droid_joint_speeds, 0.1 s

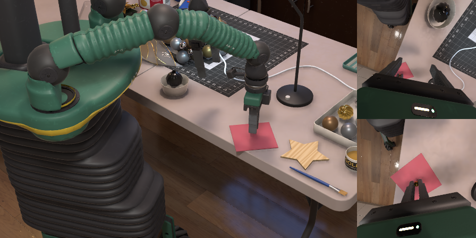R joints -27 68 9 58 -11 55 37, 551 103 778, 0 -1 -100, 0 100 -1, 14. L joints -7 8 -11 139 11 24 -26, 381 210 910, 17 -4 -99, 21 98 0, 90. Torso joints 606. Base. Camera 795 -1320 1882, -26 76 -60, 95 30 -4

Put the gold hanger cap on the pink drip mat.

[-0.01, 0.10, 0.00, -0.07, -0.01, -0.03, 0.00, 1.00, 0.00, 0.00, 0.00, 0.00, 0.00, 0.00, 0.00, 0.19, 0.001, 0.000, 0.000, 0.00]
